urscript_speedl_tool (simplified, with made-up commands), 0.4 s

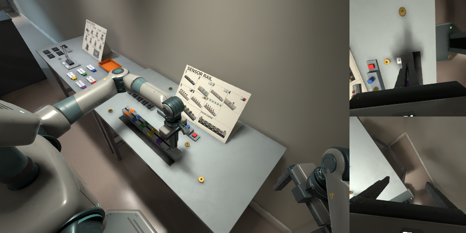R 328 570 166, 0 100 0, 7 0 -100, 128. L -14 731 515, -1 100 0, -71 -1 -70, 6. Base. Camera 814, -1 71 70, 100 1 0

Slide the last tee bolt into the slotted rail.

right: speedl(in_tool([0.000, 0.000, 0.000, 0.00, 0.00, 0.00]), a=5)
right: rq_move(0)
left: speedl(in_tool([-0.007, 0.001, 0.027, 0.00, 0.00, 0.00]), a=5)
left: rq_move(254)
set_base([0.000, 0.000, 0.000])
